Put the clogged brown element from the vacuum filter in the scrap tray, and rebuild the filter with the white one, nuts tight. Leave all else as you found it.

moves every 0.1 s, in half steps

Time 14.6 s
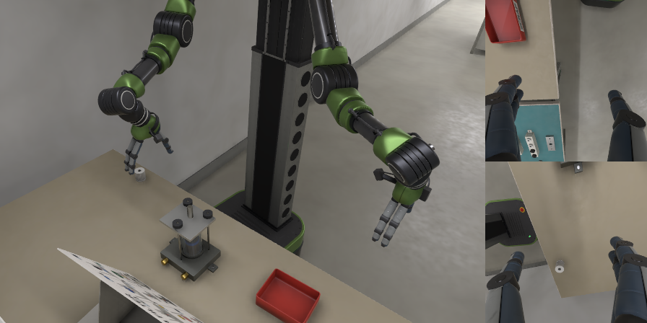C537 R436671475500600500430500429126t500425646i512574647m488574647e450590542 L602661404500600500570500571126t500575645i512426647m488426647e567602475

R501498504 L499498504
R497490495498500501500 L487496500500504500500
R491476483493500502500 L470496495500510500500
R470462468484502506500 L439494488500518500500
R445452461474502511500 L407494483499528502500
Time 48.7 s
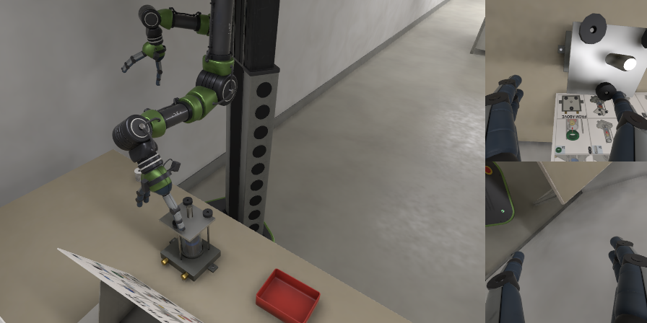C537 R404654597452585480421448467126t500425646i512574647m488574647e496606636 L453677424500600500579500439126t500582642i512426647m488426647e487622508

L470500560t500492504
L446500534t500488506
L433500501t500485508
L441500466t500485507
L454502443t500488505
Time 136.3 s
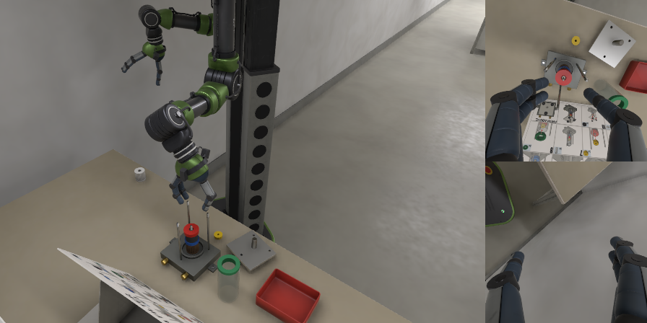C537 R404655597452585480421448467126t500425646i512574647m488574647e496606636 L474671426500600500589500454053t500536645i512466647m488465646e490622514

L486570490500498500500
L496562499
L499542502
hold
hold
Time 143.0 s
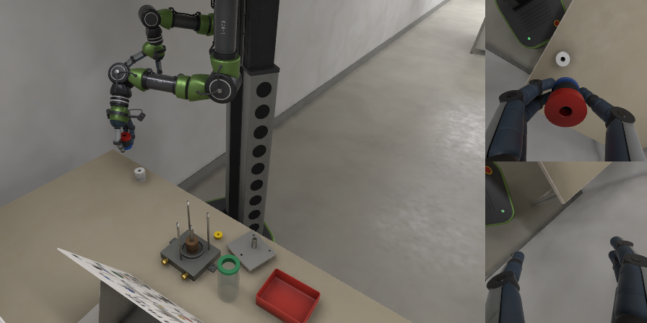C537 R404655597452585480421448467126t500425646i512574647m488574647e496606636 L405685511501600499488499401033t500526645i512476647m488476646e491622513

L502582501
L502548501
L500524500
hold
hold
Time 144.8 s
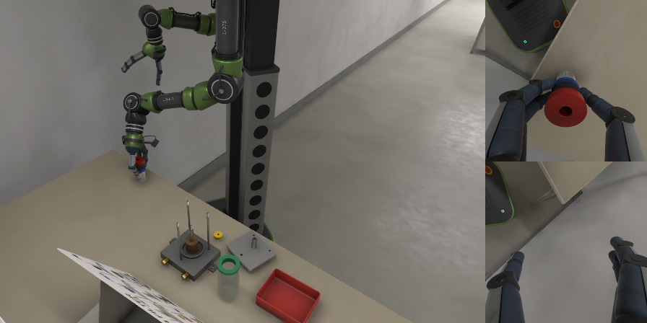C537 R404655597452585480421448467126t500425646i512574647m488574647e496606636 L413710513500600500488500401033t500526645i512476647m488476646e493622513

hold
hold
hold
Lt500494498i500507498m500504499
Lt500499500i500500501m500501500
Lt500502500i500498500m500498500
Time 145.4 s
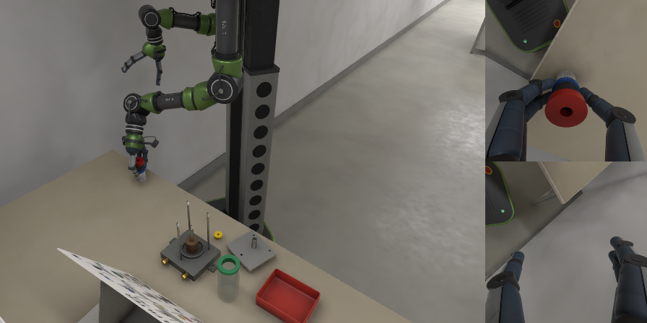C537 R404655597452585480421448467126t500425646i512574647m488574647e496606636 L413710513500600500488500401035t500527645i512475647m488476646e493622513

L500496500t500502500i500497500m500497500
L500474500t500503500i500496500m500496500
L500448500t500508500i500491500m500491500
L502426501
L502414501
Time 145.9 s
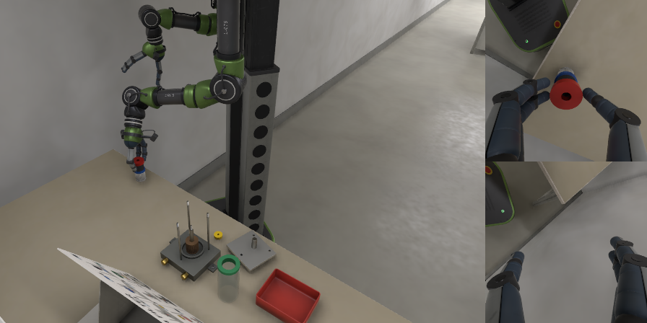C537 R404655597452585480421448467126t500425646i512574647m488574647e496606636 L413702513500600500488500401051t500535645i512467647m488467646e495622512

L502402501t500502500
L500388500
L502376499m500499500
L506370495t500499500i500501500m500501500
L515384479500492500500m500500501
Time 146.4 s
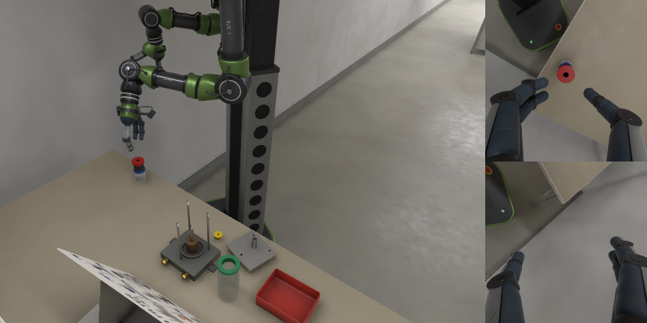C537 R404655597452585480421448467126t500425646i512574647m488574647e496606636 L413680513500600500488500401053t500536645i512465647m488466646e499622511

L529406459500484500500m500501500
L548442429500472500500
L564470404501462498500
L572490390500456500500
L576498385498454499500m500499500
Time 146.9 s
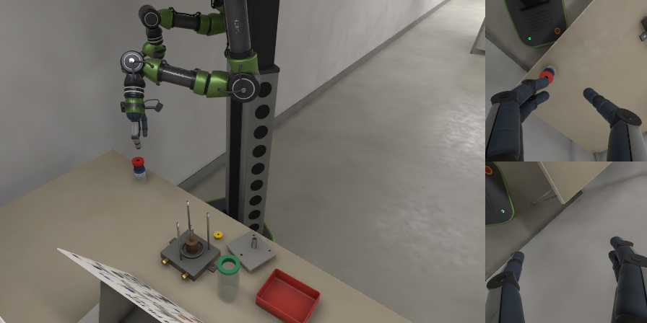C537 R404655597452585480421448467126t500425646i512574647m488574647e496606636 L424668496499600501511501401052t500535645i512466647m488467646e507621513

L577500383498454499500
L577500383498454499500
L577500383498454499500
L577502383498454499500
L577502383498454499500
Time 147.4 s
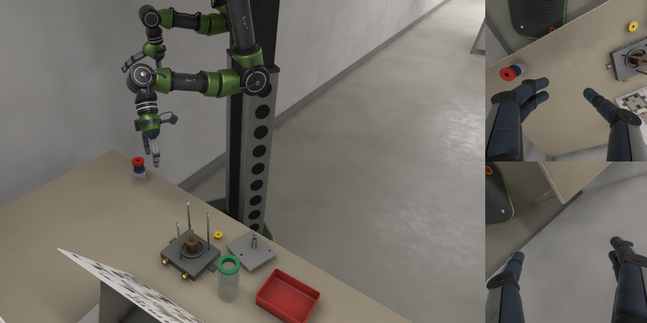C537 R404655597452585480421448467126t500425646i512574647m488574647e496606636 L440668472499600501542501409052t500535645i512466647m488466646e512619522

L577502381499454498500
L577500381499454498500
L575500380497454497500
L575500380496454499500
L575500380496454499500
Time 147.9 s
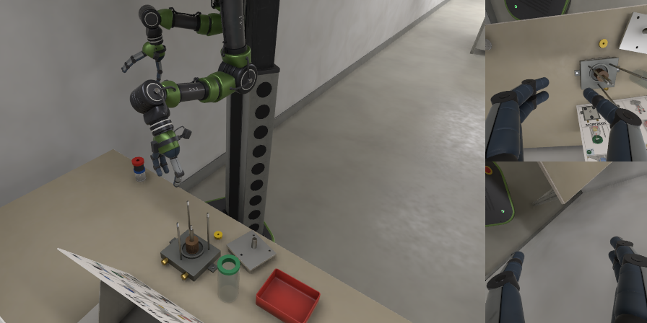C537 R404655597452585480421448467126t500425646i512574647m488574647e496606636 L456668448499600501570501428052t500535645i512466647m488466646e502621526

L577500381498454499500
L576504385499454498500
L569516395499458498500
L555534412499464498500
L536556442
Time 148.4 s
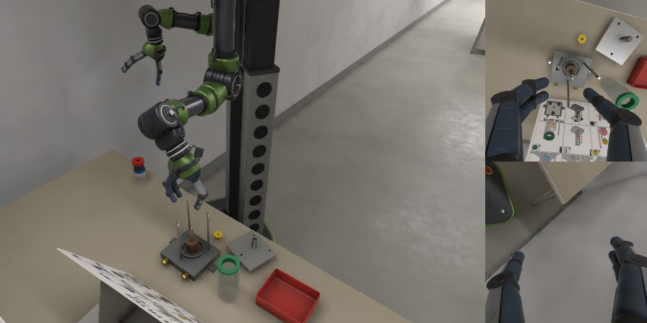C537 R404655597452585480421448467126t500425646i512574647m488574647e496606636 L471671427499600501588501452052t500535645i512466647m488466646e491622515

L517574470
L507576490498496499500
L502568499
L502544501
L499522502
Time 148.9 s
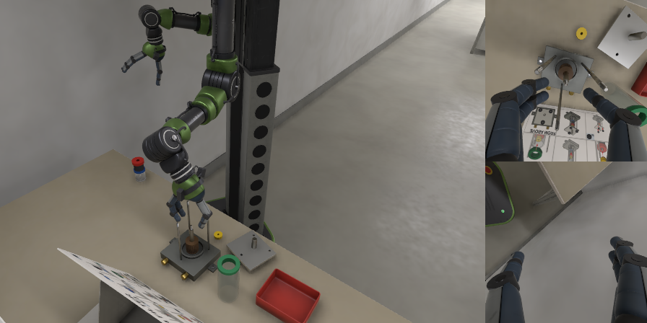C537 R404655597452585480421448467126t500425646i512574647m488574647e496606636 L472685424500600500589500455052t500535645i512466647m488466646e489622512

hold
hold
hold
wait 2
L502520501
L502542501
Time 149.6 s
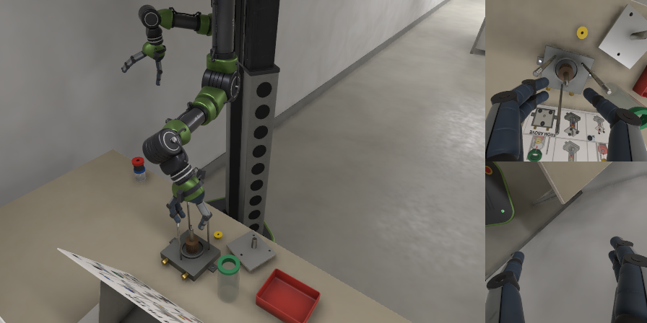C537 R404655597452585480421448467126t500425646i512574647m488574647e496606636 L472687424500600500589500454052t500535645i512466647m488466646e489622512

L500562500
L500568500
L499570502
L499570502
L499564502
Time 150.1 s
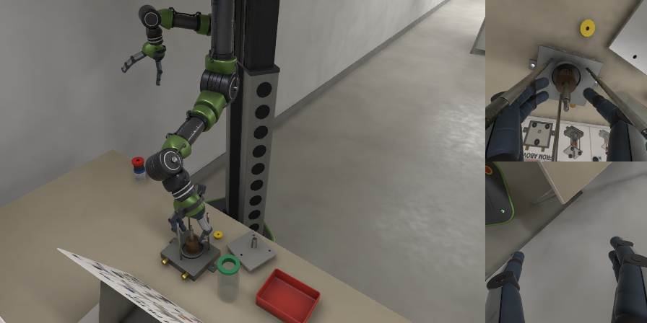C537 R404655597452585480421448467126t500425646i512574647m488574647e496606636 L472701424500600500589500455052t500535645i512466647m488466646e488622510

L499556502
L501536502
L502518501
hold
Lt500496500i500505500m500504500
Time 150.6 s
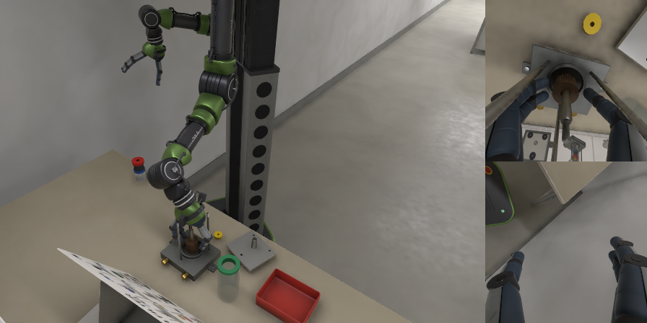C537 R404655597452585480421448467126t500425646i512574647m488574647e496606636 L472707424500600500589500455052t500535645i512466647m488466646e488622508

Lt500495500i500506500m500505500
Lt500495500
Lt500495500i500506499m500505500
Lt500495500i500506499m500505500
Lt500495500i500506500m500505500
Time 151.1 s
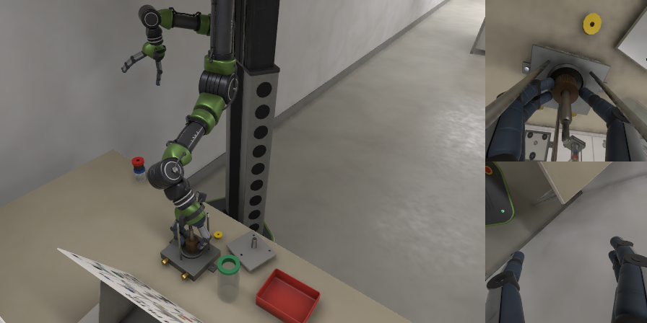C537 R404655597452585480421448467126t500425646i512574647m488574647e496606636 L472707424500600500589500455037t500528645i512475646m488473646e488622508

Lt500495500i500505500m500505500
Lt500495500i500504500m500505500
Lt500501500i500500499m500505500
Lt500501500m500505500
Lt500496499i500503499m500502499
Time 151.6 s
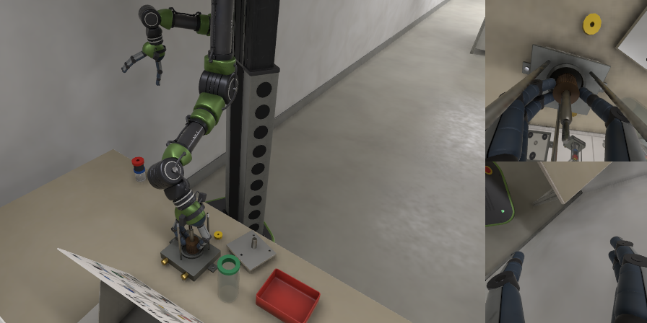C537 R404655597452585480421448467126t500425646i512574647m488574647e496606636 L472707424500600500589500455032t500527646i512476646m488478647e488622508

Lt500489497i500507499m500504499
L499494502m500503499
L499472502t500490497m500505498
L499444502i500508498m500506498
L499420502
